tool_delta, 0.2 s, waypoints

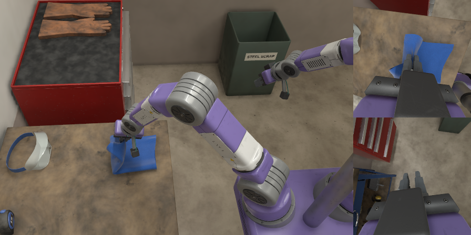R 377 899 959, -24 85 48, 89 0 45, 18. L -148 968 719, -28 90 34, 96 25 13, 7. Camera 1974, 4 76 65, 100 -5 0

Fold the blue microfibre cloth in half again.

R500500500 L496532514509500505498
